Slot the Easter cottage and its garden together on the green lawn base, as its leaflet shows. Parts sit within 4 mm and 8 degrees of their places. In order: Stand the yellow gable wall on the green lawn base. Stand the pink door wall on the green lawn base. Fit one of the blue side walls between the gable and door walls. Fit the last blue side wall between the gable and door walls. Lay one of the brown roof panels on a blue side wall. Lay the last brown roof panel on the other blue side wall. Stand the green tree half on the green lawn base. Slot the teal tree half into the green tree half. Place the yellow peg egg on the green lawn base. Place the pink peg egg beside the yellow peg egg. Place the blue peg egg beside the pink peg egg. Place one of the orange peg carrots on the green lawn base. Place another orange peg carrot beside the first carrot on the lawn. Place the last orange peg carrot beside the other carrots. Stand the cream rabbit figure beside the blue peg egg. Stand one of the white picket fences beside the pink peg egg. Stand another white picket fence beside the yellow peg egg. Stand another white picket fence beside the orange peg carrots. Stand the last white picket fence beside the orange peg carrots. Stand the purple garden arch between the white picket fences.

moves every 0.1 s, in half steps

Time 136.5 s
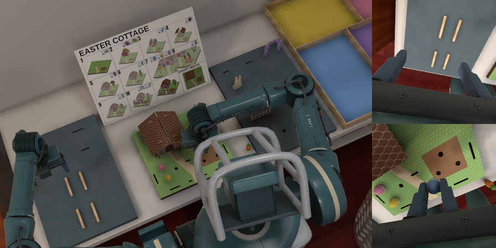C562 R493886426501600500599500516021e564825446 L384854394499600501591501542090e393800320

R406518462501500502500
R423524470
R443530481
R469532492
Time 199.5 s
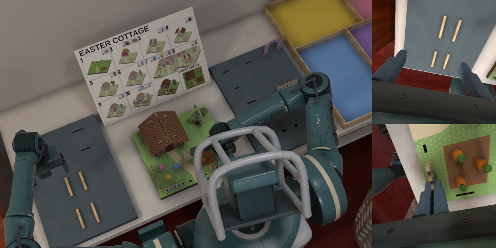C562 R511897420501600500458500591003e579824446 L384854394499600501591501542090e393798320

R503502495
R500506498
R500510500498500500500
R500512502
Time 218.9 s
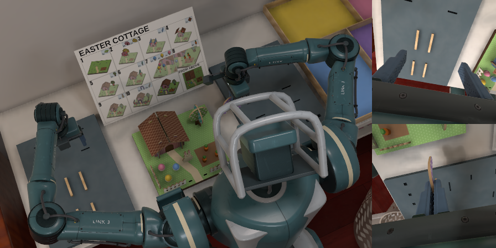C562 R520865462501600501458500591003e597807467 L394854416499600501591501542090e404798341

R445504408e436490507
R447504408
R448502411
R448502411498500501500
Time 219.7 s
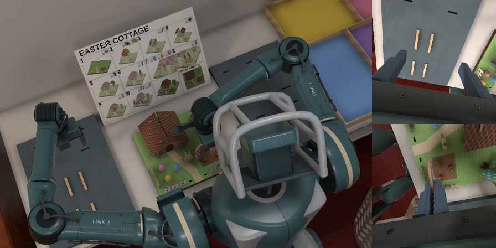C562 R497868421501600500458500591003e562806465 L394854416499600501591501542090e404799341

R458528428
R469542445
R478554464
R490550483
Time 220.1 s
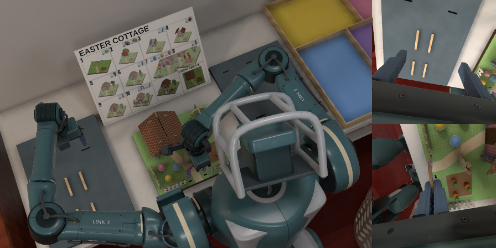C562 R491876411500600500458500591003e548810460 L394854416499600501591501542090e404799341

R499540498
R502522500
hold
hold
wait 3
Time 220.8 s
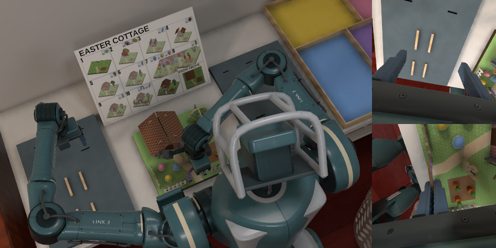C562 R491882411500600500458500591003e548813459 L394854416499600501591501542090e404799341

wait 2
R503506503500500498500
R505512505
R505512505
R502506500
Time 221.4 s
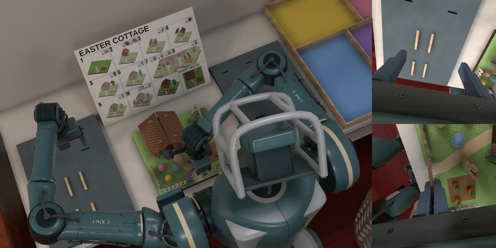C562 R492884412501600500458501591003e548814460 L394854416499600501591501542090e404799341

R503502495
R504500493
R503502495
R503504497
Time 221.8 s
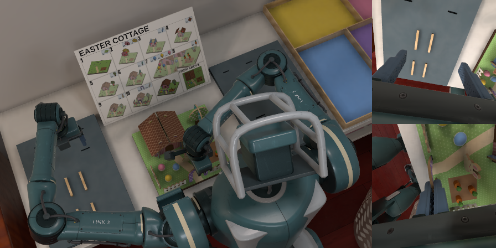C562 R493884411501600500458500591003e548814460 L394854416499600501591501542090e404799341

R502506500
R501508502
hold
R501510502
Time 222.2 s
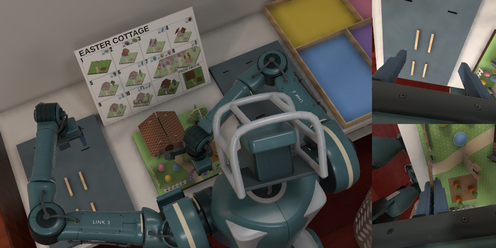C562 R493884411501600500458501591003e548814460 L394854416499600501591501542090e404799341

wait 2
R502504500
R504500499
R504498499
hold
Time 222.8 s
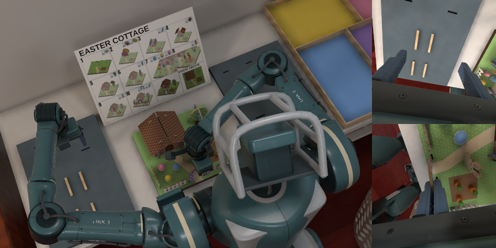C562 R493884411501600500458501591003e548814460 L394854416499600501591501542090e404799341

hold
hold
R496504499
R494508499
R495506503
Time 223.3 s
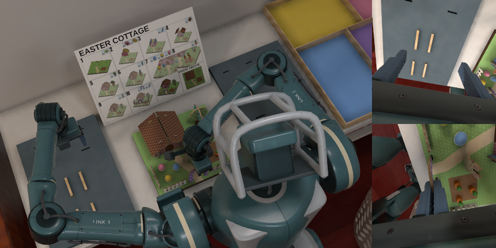C562 R493884411501600500458501591003e548814460 L395854416499600501591501542090e404799341

R494504507
R494504507
R497504505
R500504502
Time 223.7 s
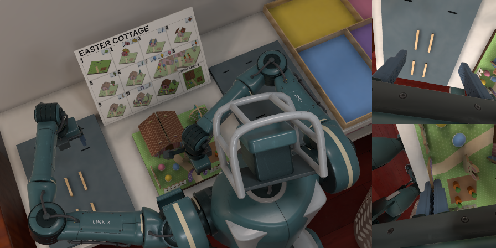C562 R492884411501600499458501591003e548815460 L394854416499600501591501542090e404799341

R500506498502500500500
R500506498
hold
hold
R500506500
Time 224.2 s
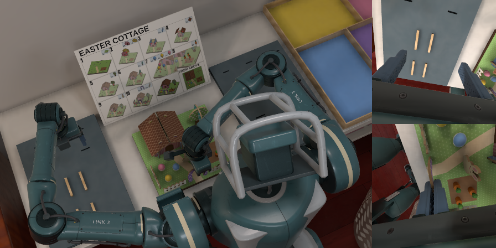C562 R492885411501600500458501591003e548815460 L394854416499600501591501542090e404799341

R500512500
R500510500
hold
hold
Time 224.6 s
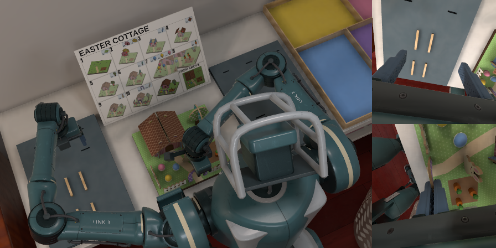C562 R492886411501600500458500591003e548816460 L395854416499600501591501542090e404799341

R500506500500500500514
R500506500500500500513
hold
hold
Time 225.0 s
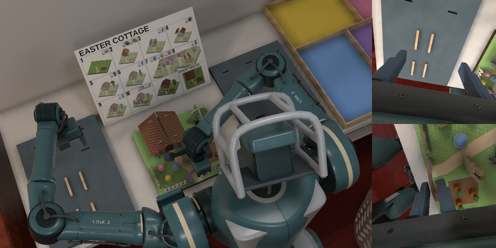C562 R492887411501600500458501591016e548816460 L394854416499600501591501542090e404799341

R500488500
R500466498
R509450506500500500540
R526442521500500500540
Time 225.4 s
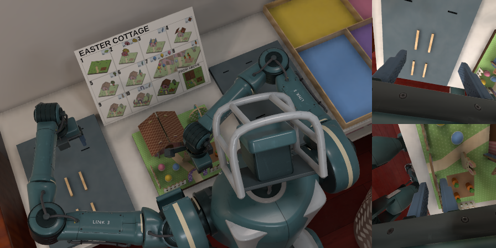C562 R494879412501600500458500591026e549813460 L394854416499600501591500542090e404799341

R543446542500500498540
R558454558500500498540e578464526
R564460567500500500540
R564462572500500500540
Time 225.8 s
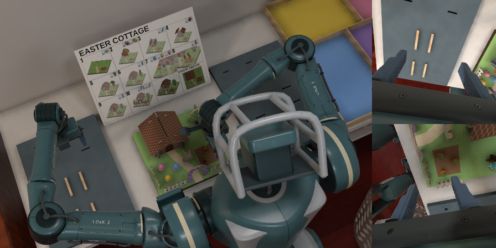C562 R506869425501600500458500591062e566805466 L394854416499600501591500542090e404799341

R568468575500500500540
R574474574500500500534
R579478571
R578476569
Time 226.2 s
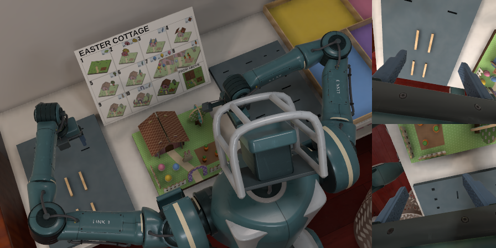C562 R523863441500600500458500591098e591804467 L394854416499600501591500542090e404799341

R574474568
R575476570
R576480575
R574480576e578500468
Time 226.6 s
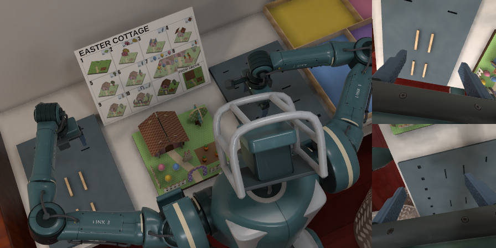C562 R539858457500600500458500591100e612805462 L394854416499600501591500542090e404799341

R574482574
R574486568
R574486568
R572484567
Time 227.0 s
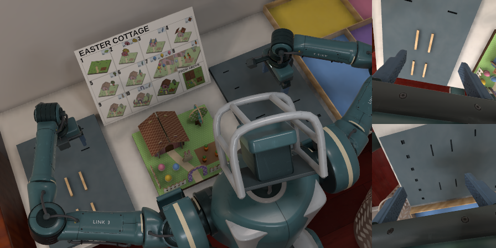C562 R556854473500600500458500591100e627807455 L394854416499600501591501542090e404799341

R571486569
R571488571
R572490574
R573490572e518498484
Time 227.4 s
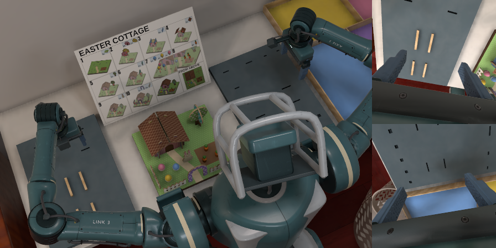C562 R570852486500600500458500591100e634809450 L394854416499600501591501542090e404799341

R570494567
R567496560
R556508549
R538522536
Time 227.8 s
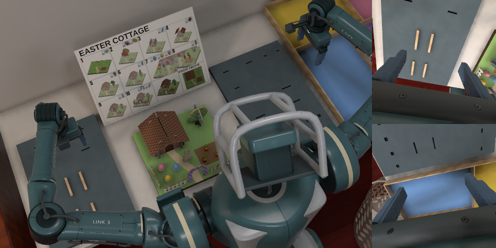C562 R585852501500600500458500591100e637809448 L394854416499600501591501542090e404799341

R520524519
R508512508
hold
hold
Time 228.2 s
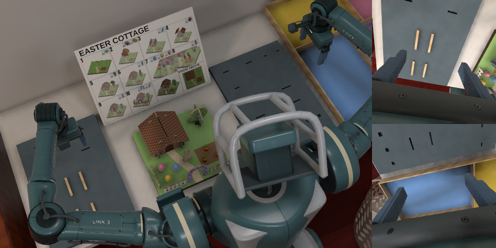C562 R587854502501600500458500591100e637810447 L394854416499600501591501542090e404799341

R498500500
hold
hold
hold
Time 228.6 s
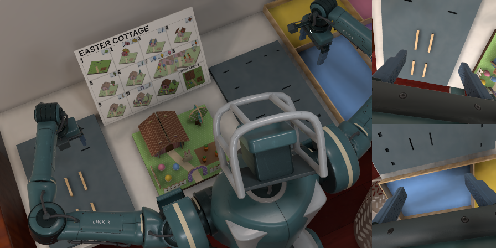C562 R587854502501600500458500591100e637810447 L394854416499600501591501542090e404799341

hold
hold
hold
hold
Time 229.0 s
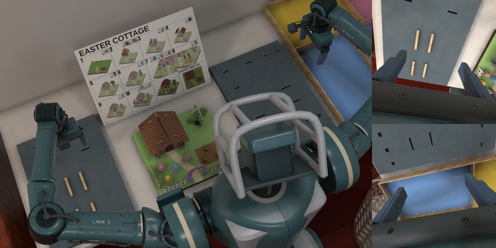C562 R587854502501600500458500591100e637810447 L394854416499600501591501542090e404799341

done
